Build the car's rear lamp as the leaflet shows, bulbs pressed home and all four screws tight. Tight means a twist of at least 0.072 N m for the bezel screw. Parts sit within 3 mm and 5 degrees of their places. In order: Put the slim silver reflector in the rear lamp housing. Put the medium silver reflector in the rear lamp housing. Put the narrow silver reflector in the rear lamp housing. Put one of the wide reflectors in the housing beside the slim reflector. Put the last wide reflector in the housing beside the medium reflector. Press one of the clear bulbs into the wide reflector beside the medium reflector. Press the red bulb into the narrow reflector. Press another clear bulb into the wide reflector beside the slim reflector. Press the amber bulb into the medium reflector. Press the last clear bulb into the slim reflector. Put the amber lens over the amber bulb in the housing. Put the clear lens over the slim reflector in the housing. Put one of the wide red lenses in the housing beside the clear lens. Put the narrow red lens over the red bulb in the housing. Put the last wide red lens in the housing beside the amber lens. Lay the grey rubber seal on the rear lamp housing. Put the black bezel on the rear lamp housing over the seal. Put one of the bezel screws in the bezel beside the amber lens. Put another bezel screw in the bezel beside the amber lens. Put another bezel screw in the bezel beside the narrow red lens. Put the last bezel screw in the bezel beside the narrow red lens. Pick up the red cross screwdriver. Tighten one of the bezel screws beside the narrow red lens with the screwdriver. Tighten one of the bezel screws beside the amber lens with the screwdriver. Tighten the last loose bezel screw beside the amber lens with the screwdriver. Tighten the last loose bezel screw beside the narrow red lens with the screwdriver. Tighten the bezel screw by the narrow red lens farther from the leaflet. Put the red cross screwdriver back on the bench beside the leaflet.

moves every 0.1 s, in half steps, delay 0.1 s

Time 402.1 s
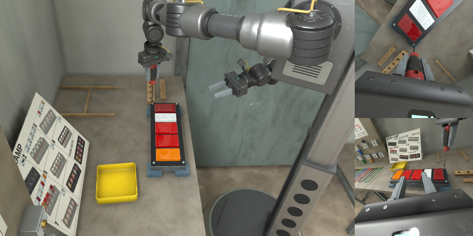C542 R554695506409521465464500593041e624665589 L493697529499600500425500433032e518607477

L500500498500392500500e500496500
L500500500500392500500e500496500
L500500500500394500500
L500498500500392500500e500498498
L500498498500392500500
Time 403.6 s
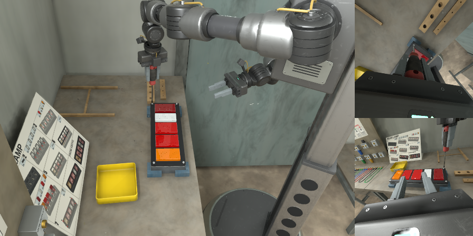C542 R554695506409521465464500593041e624664588 L493698528500600500586500551032e518608477

L500508500500496500500
L500512502
hold
L500506500
hold
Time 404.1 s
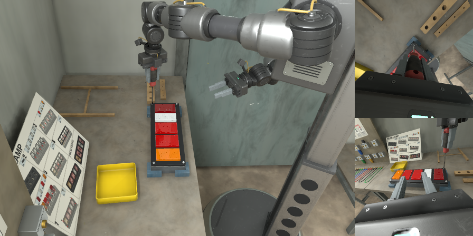C542 R554695506409520465464500593041e624665589 L494699528500600500584500554032e519609478

hold
L498506500500544500500
L498506500500590500500
L498506500500608502500
L498506500500608502500
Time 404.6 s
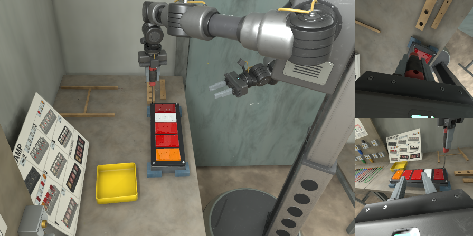C542 R554695506409520465464500593041e624665589 L493699528500600500599500516032e519607478

L498506502500610500500
L498506502500610502500e496478504
L498506502500610502500
L498506500500610502500
L498506500500610502500e498496498
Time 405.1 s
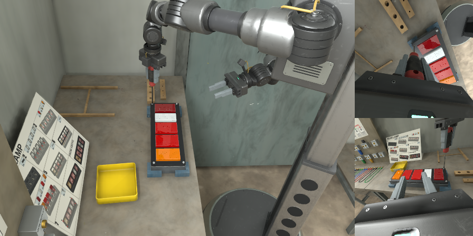C542 R554695506409520465464500593041e624665588 L493699528501600500567499426032e518602479

L498506500500608502500e500504498
L498506500500610500500e502506500
L498506500502610500500e498504496
L498506500502612502500e496504494
L498506502500608502500e502504498
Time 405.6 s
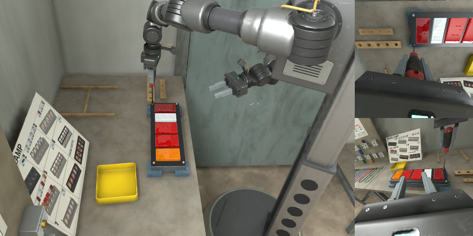C542 R554695506409520465464500593041e624664588 L493699528500600500474500404032e518601479

L498506502500610500500e502504502
L498506502500610500500e500500500
L498506502502608500500e500500494
L500506502502608502500e498502496
L500506502502612502500e498504496
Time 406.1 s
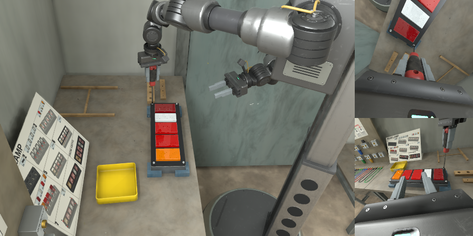C542 R554695506409520465464500593041e624665589 L493699528500600499405500469032e518601479

L500504502502612500500e498504496
L498504502502608500500e496504494
L500506502502608500500e496502496
L500506500502608500500
L500504500502602500500
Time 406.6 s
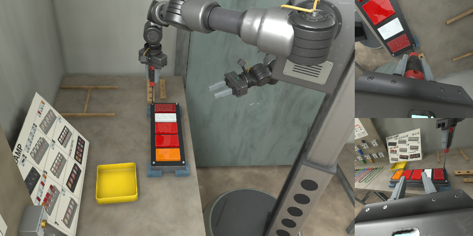C542 R554695506409520465464500593041e624664588 L494699528500600500423500564032e518601479

L498498502502566500500e494488500
L500490502500518500500
L500488502500462500500
L500494500500416500500
L500500500500394500500
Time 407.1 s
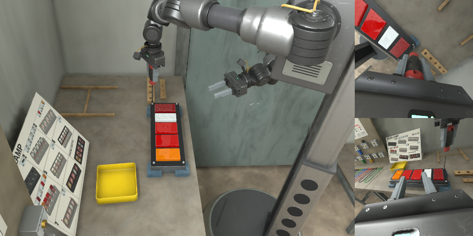C542 R554695506409521465464500593041e624665589 L493698529500600500435500576032e517599479

L500498500500392500500
L498500500500394500500
L498502500500394500500
L500500500500392500500
L500500498500392500500
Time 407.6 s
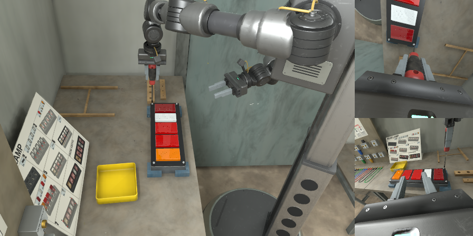C542 R554695506409521465464500593041e624665589 L493698529500600500401500486032e518605479

L500500498500392502500
L502500498500392500500e500506498
L500498500500394500500
L500498500500392500500e500498500
L502500498500390500500e494496500
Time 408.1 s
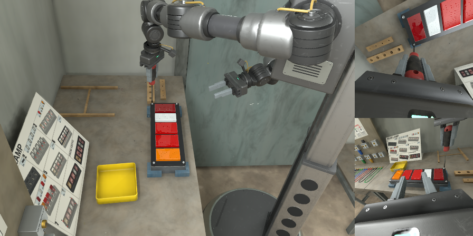C542 R554695506409521465464500593041e624664588 L493698529500600500459500409032e519608478

L500498498500392500500
L500498498500392500500e500502498
L500500498500398500500e500500498
L500502498500436500500
L500504500500478500500
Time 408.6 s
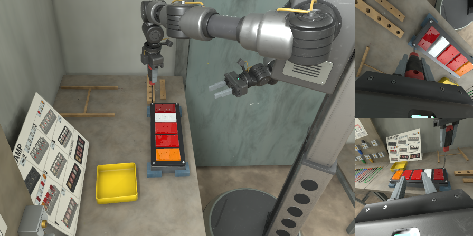C542 R554695506409521465464500593041e624665588 L493698528500600500550500414032e518608477

L502510500
L502514500500500500500
L502514498
hold
hold
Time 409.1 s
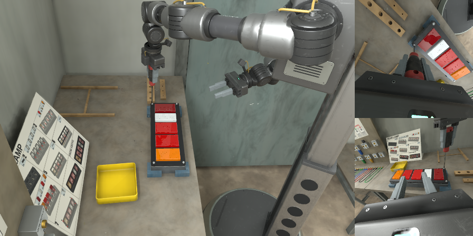C542 R554695506409520465464500593041e624664588 L493698528499600500554501416032e519608478

L500502498
L500490498
L500478498
L502472500e490476493
L502478500e492476496
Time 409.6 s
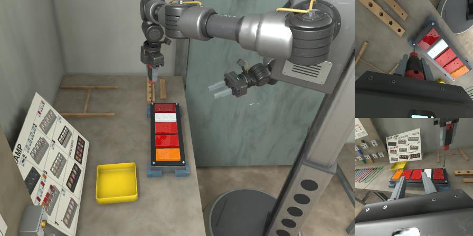C542 R554695506409521465464500593041e624665588 L493696528500600500554500416032e517607477

L502488500e496484498
L500494500
hold
L500500500
hold
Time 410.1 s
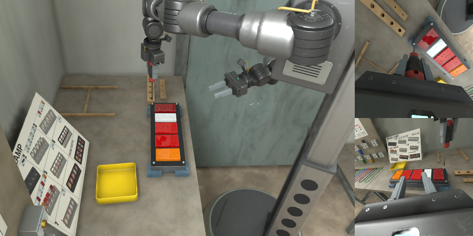C542 R554695506409521465464500593041e624665588 L493693528500600500554500416032e516604476

hold
hold
hold
hold
L500508500
L500516500
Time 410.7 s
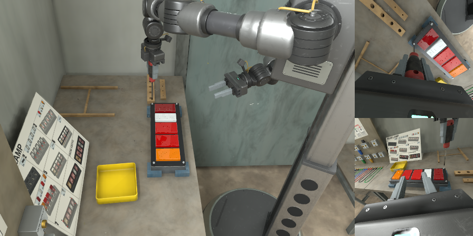C542 R554695506409521465464500593041e624665589 L493693528500600500554500416032e516604476

L502520500
L502518500
L500516500
L498512500
L500510500
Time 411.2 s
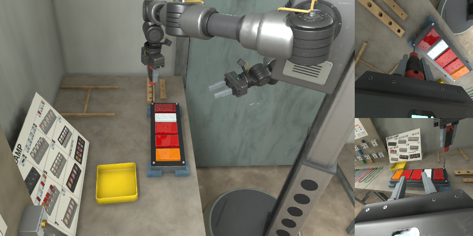C542 R554695506409521465464500593041e624665588 L493698528500600500554500416032e518607477

L500510500
L500510500
hold
hold
hold
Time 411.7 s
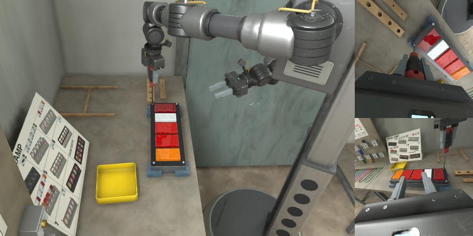C542 R554695506409520465464500593041e624665588 L494699528499600500554500416032e519608478

L498510500500546500500
L498510502500592500500
L498510502500610500500
L500510502500610500500
L500510500502614500500
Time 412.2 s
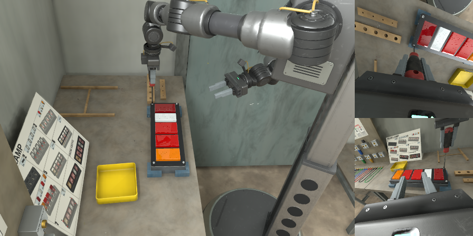C542 R554695506409520465464500593041e624665588 L493699528500600500494500400032e519604479

L500510500502612500500
L498510500502612500500e496492500
L500510500500606502500e500502500
L500510502500586502500e502506500
L498510502500562500500e504508502
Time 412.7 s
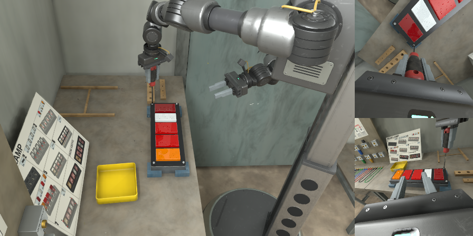C542 R554695506409520465464500593041e624664588 L493699528500600500418500443032e518601479

L498510500502538500500e498508496
L498510500502524500500e498510494
L498510500502518500500e498506496
L500510500500518500500e500502500
L500510502500518502500
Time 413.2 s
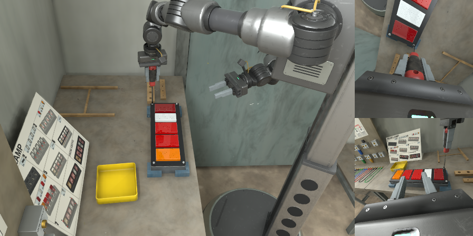C542 R554695506409520465464500593041e624664588 L493699528501600500403501475032e518602479

L500510502500516502500
L498510500502516500500
L498510500502518500500
L498510500502518500500
L498510500500516500500e504514498
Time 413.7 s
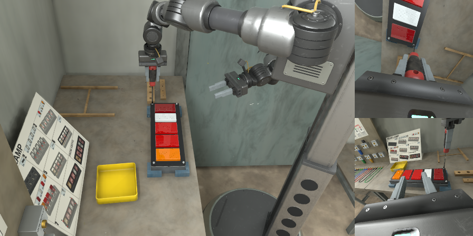C542 R554695506409520465464500593041e624665589 L493699528500600500401500490032e518601479

L498500500500494500500e498502498
Le496496498
hold
hold
hold
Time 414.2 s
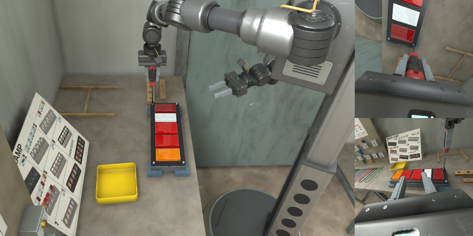C542 R554695506409521465464500593041e624665589 L493699528501600500400501490032e518601479

L500494500500492502500
L502486500500486502500
L502480500502490500500
L504478500500496500500
L512478499500496500500
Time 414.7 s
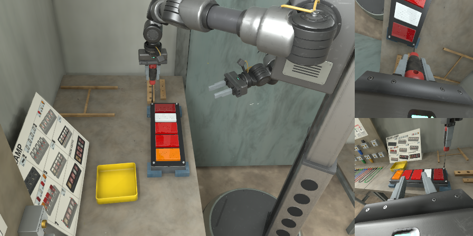C542 R554695506409521465464500593041e624665589 L493697529500600501401500484032e516599477

L522482503500492500500
L536490502500488498500
L550496503500484498500
L564498504500480500500
L574500503500476500500
